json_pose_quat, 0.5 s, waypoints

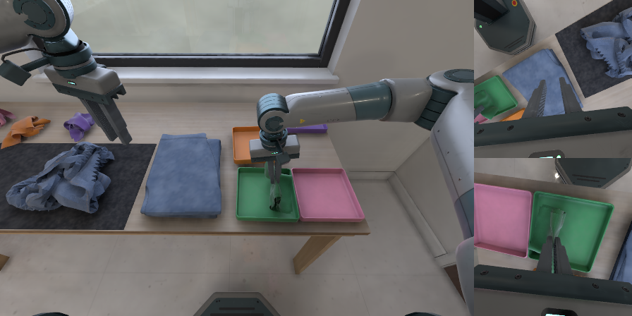R 503 -122 100, -1 -16 -99, 0 99 -16, 5. L 491 290 297, 0 0 -100, 34 94 0, 30. Base. Head 0 49. Camera 134 1 627, 66 0 -75, 0 -100 0
{"right": {"position": [0.503, -0.122, 0.100], "rotation": [0.003, -0.002, -0.997, 0.081], "gripper": 0.005}, "left": {"position": [0.491, 0.290, 0.297], "rotation": [0.001, -0.172, -0.985, -0.002], "gripper": 0.030}, "base": [0.000, 0.000, 0.000], "head": [0.000, 0.851]}

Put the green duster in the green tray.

{"right": {"position": [0.502, -0.082, 0.061], "rotation": [0.000, -0.003, -0.988, 0.156], "gripper": 0.004}, "left": {"rotation": [0.001, -0.172, -0.985, -0.003]}, "base": [0.000, -0.001, 0.000], "head": [-0.007, 0.847]}
